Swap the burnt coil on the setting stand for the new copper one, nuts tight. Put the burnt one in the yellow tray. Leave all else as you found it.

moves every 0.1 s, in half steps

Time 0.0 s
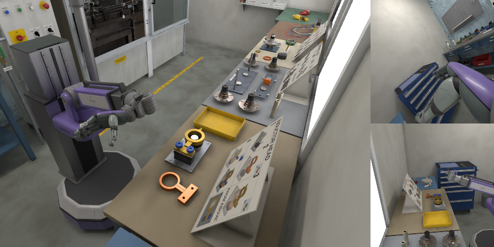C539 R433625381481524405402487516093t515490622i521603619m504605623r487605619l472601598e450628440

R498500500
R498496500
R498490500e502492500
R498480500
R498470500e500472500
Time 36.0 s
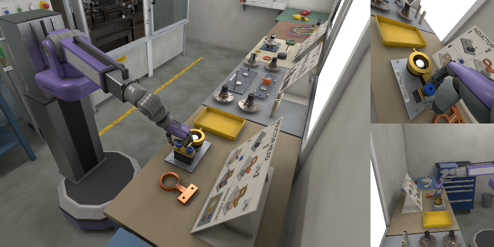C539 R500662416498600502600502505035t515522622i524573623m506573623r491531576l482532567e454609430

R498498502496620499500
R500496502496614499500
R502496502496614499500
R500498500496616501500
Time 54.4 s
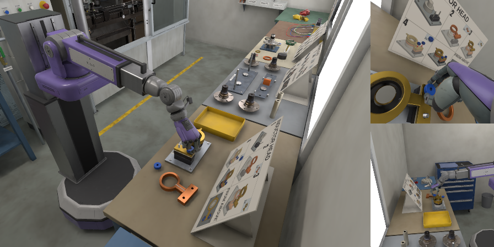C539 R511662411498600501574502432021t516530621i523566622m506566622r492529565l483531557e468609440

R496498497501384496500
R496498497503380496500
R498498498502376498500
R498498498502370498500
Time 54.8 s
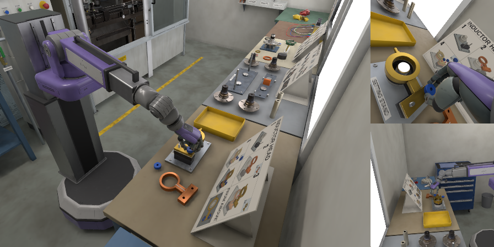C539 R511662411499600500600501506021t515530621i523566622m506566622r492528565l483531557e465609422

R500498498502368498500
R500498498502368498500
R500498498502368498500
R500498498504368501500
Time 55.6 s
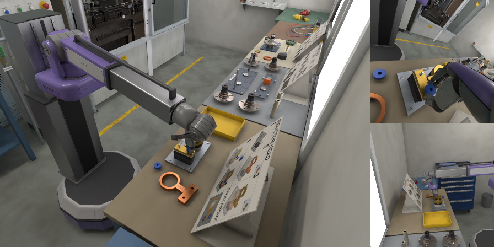C539 R511662410500600500484500599021t515530621i523565622m506566622r492528565l483531557e499610399

R500498502
hold
Rt500518494i499493499m500491496
R500498502502502500500t500509497i500496499m500495498r500500499l501500500
R500498502500504500500t500500499i500500499m500500501r500499500l499500500
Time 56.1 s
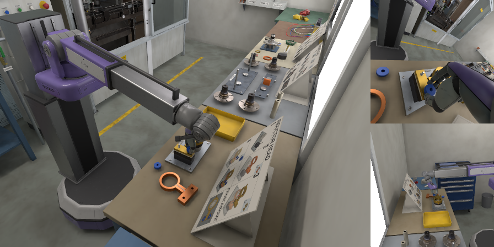C539 R511662410500600500480500598021t515529621i523565622m506566622r492528565l483531557e501610399

R500498502500506500500t500499500i500501500m500501500r499500500l500500501
R500498502500506498500m500501500r500501500l500500501
R498498500500516498500i500501500r500501500l501500500
R498498500500532500500t499500500i500501500m500502500
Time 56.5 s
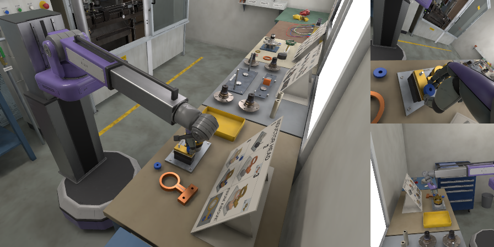C539 R511662410500600500486500599025t516527621i524567622m506567623r492529565l483531557e499610399

R498498502500562500500t499497500i500505500m500504500r500500499
R498498502500596500500
R496498501500622500500t500497500m500503500r500499500l500500501
R496498499500630498500t500497500i500502500m500502500r500501506l500499505
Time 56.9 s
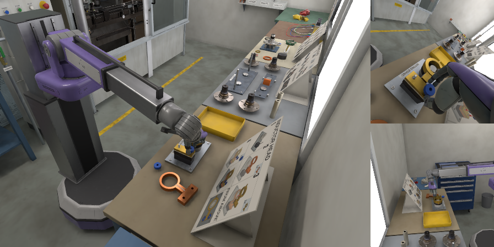C539 R511662410499600500542500591032t515524621i524572622m506571623r492528565l483531557e485610400

R496498501498632498500m500502500r500501507l500500509
R496496501498630498500r500501505l500500506
R496496501498632498500r500501503l500501503
R498498502498632498500t500499501r500501503l500501502
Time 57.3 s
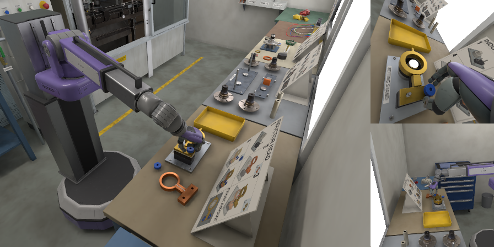C539 R511662410499600501594501534035t515522621i524573622m506573623r492529572l482531564e467610416

R498498502498628500500i500501501l500501502
R498498502496622499500r499501504l500501506
R500496502496616499500
R500496502496616499500l500501502
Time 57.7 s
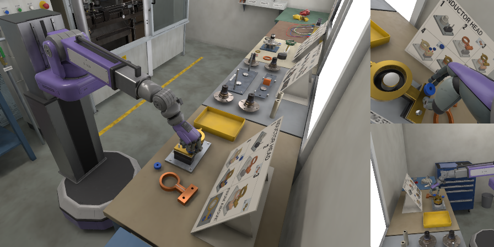C539 R511663410499600502582502443037t515521622i524574623m506573623r491531577l482532569e466609436

R500498500496618499500r500500501l500501502
R500498498496624501500
R500498498495628503500
R500498498495632503500
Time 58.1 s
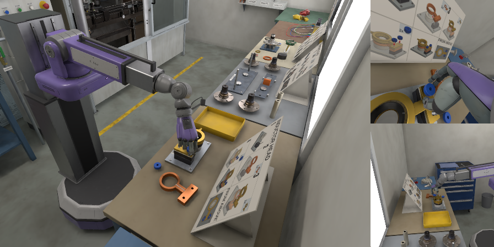C539 R511663410501600502514502401037t515521622i524574623m506573623r491531579l482532570e481609448

R500498500497634504500
R498498500499632504500r500500499
R498496500499630504500
R498496500499632504500
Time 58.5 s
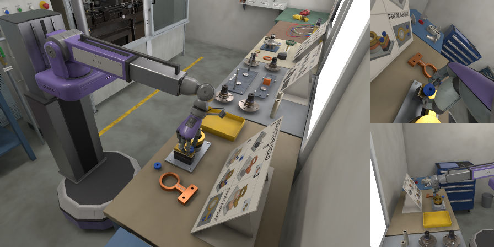C539 R511663410501600501439502421037t515521622i524574623m506573623r491531579l482532570e504610443

R498496498501624504500
R498496498501582504500
hold
hold
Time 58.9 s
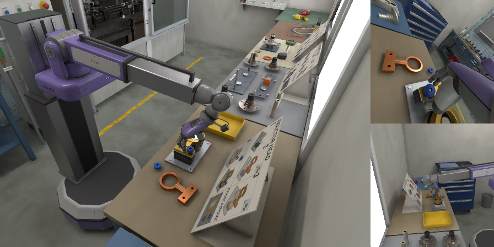C539 R511662410500600500402500478037t515521622i524574623m506573623r491531579l482532570e515610431

hold
hold
R498498500500498500500t500504500i500492500m500497501
R498498500500496498500t500508500i500491500m500494501
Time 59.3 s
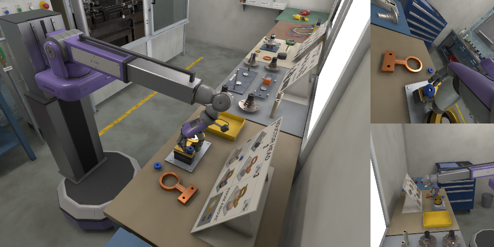C539 R511662410499600500403500478032t515523622i524570624m506572623r491531579l482532570e515610431

R498498500500494498500t500510500i500490499m500491500
R498498500500490500500t500505500i500493499
R498498502500476500500t500499500i500497500m500494500
R498498502500454500500t501506498i499496499m500498499
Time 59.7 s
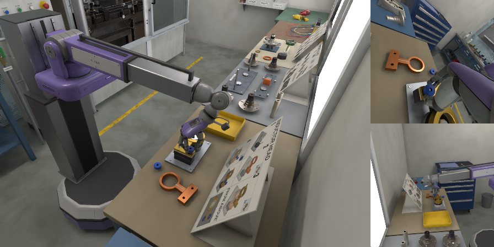C539 R511662410500600501406500466024t515526623i524565623m506565624r491531579l482532570e514610433

R498498500500420498500t501514496i499493499m500495498r500499496l501499498
R498498500500390498500t501520493i498489497m500492496l501499496
R498498500498374498500t502520493i498488497m500491496r500499496l502499496
R498498500498370500500t502520493r500499496l502499496
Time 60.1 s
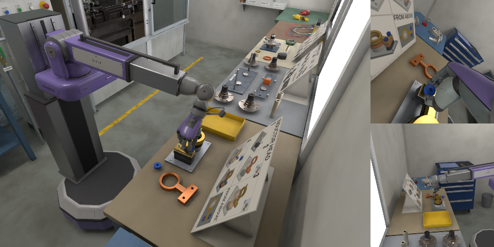C539 R511662410500600501444501417021t515528622i524565623m506565623r491530575l483531566e501610445

R498498500498368498500r500499496l501499496
R498498502498368498500r500499496l501499496
R498498502498368498500r500499496l501499496
R498498502498370498500r500499496l501500497
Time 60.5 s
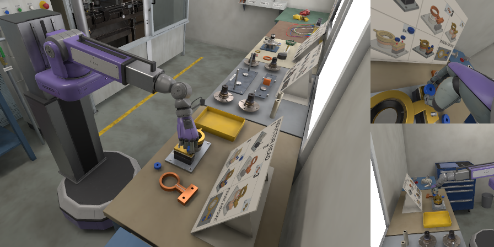C539 R511662410498600501540501408021t515528622i523565623m506565623r492529571l484530560e478609447

R496498499501374496500r500499496
R496498499501382496500r500499496l500501499
R496498499501384496500
R498498500503384496500i499487497r500500496l500501499
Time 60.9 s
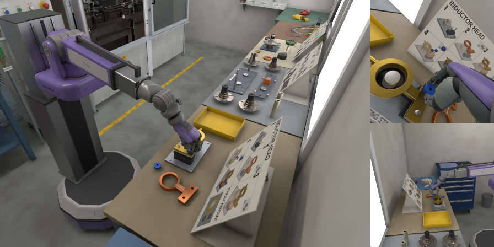C539 R511662410499600499594501465021t515529622i524565623m506565623r492528567l484531558e465609434

R498498500502378498500
R498498500502372498500
R498498500502370498500
R498498500504368499500
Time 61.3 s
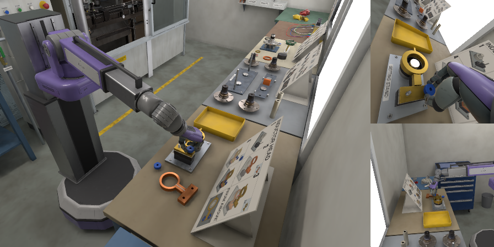C539 R511662410500600499587501549021t515529622i525565623m506565623r492528566l483531557e469609414

R498498500504368501500
R498498502504368501500
R498498502502368502500
R498498500502366502500
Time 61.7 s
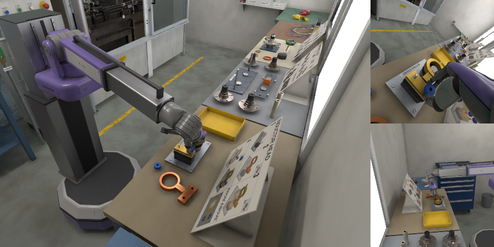C539 R511662410501600499517501599021t514529622i525564623m506565622r492528566l483531557e488610400

R498498500502394502500
R498498500504442503500
hold
Rt502516495i498489498m500493498r500501497
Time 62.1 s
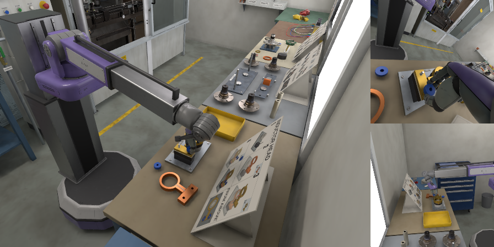C539 R511662410500600501480500598021t515528622i525565623m506564622r492528566l483531557e500610399

Rt502514496i498490498m500494498
Rt501512497i498492499m500495499r500500498l501500500
R496498499500502500500t500504499i500498499m500498499r500499500l500500501
R498498500500504500500t500501500i500501500m500501500r500500501l500500501
R498498500500506500500t500500499r500500501
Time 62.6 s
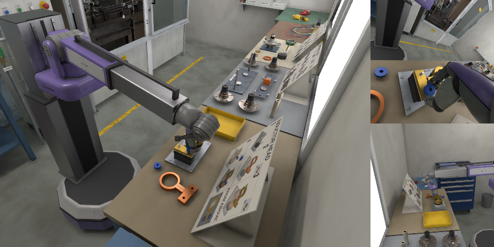C539 R511662410500600501482499598024t514527622i525566623m506566623r492528566l483531557e500610399

R498498500500510500500i500501500m500501500
R496498499500524500500t500499500i500501500
R496498499500546500500t501497500i500503500m500503500
R498500502498580500500t501494500i500508499m500507499r500500503l500500504
